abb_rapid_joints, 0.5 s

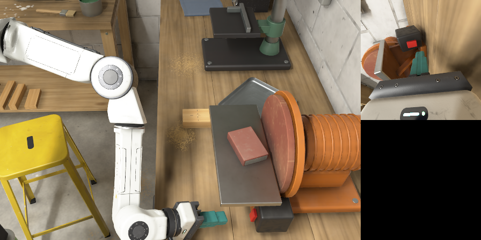R joints 101 82 134 80 154 89 -48, 5 -600 59, 23 -92 -33, -8 32 -95, 0. Torso joints 481. Camera -388 -489 841, 68 -2 -73, -2 -100 0
MoveAbsJ [101.5,82.1,134.4,79.5,154.4,89.0,-47.8], vmax, fine, tool0;
g_MoveTo 0.0;
Set_torso [480.8];

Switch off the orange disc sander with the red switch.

MoveAbsJ [101.9,80.2,135.6,71.4,155.0,82.1,-46.3], vmax, fine, tool0;
g_MoveTo 0.5;
